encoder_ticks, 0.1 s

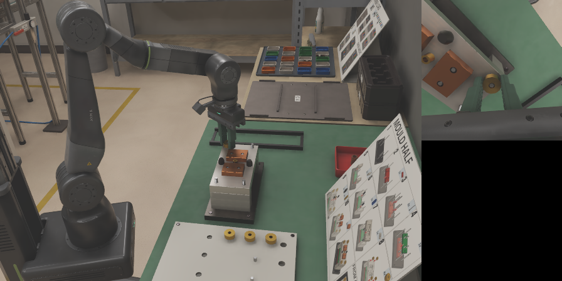R joints -16 20 89 0 71 165, 488 57 94, 1 0 -100, -52 85 0, 25. Torso joints 354. Camera 349 -964 742, 7 85 -53, 99 -13 -7
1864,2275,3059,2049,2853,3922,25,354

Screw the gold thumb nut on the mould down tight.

1864,2275,3059,2048,2853,3926,40,354
